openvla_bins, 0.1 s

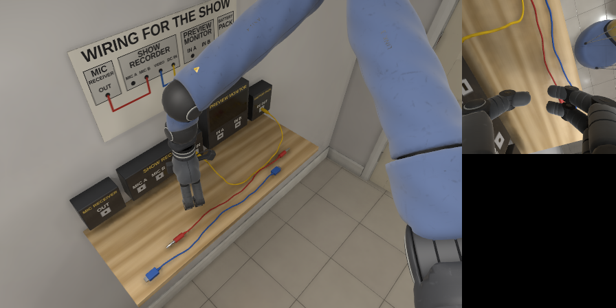R -125 121 927, -3 70 72, 36 68 -64, 26, tips 0 -25 158, 15 23 160, -15 24 160. Base. Camera 850, 0 -69 -72

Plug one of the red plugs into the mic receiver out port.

126 135 127 127 122 120 45 128 128 128 128 128 128 128 128 128 128 128 128
